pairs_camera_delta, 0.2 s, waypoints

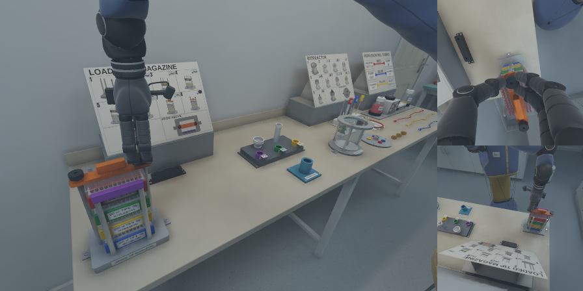R -182 16 510, -5 86 50, 24 50 -83, 15, tips 0 -19 176, 15 18 178, -15 18 177. Base. Camera 542, 4 -86 -50

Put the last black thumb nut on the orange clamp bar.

position x=+2 y=+2 z=+0 rotation rx=-0.5 ry=+8.2 rz=+4.8 grip=-14 thumb thumb_x=+0 thumb_y=+1 thumb_z=+0 index index_x=+0 index_y=+1 index_z=+0 middle middle_x=+0 middle_y=+1 middle_z=+0 | base forward=+0 left=+0 turn_left=+0.0
